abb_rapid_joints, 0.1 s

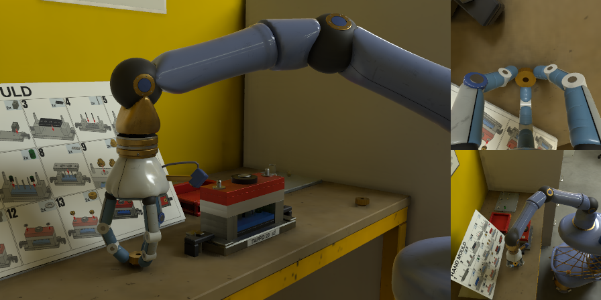R joints -17 60 57 70 -49 74 -38, 468 413 19, 1 1 -100, -33 94 0, 26, tips 0 -22 147, 18 10 147, -18 10 147. Torso joints 444. Base. Camera -137 834 295, 70 -70 -16, -71 -71 1
MoveAbsJ [-17.2,60.0,56.7,69.6,-49.2,73.7,-37.8], vmax, fine, tool0;
g_MoveTo 26.0;
Set_thumb [0.0,-21.5,147.2];
Set_index [18.2,10.3,147.0];
Set_middle [-17.9,10.1,146.7];
Set_torso [444.0];
Set_base [0.0,0.0,0.0];

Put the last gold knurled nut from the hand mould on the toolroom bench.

MoveAbsJ [-17.2,59.9,56.8,69.4,-49.1,73.9,-37.8], vmax, fine, tool0;
g_MoveTo 27.7;
Set_thumb [0.0,-21.8,146.5];
Set_index [19.2,11.3,146.0];
Set_middle [-18.9,11.1,145.7];
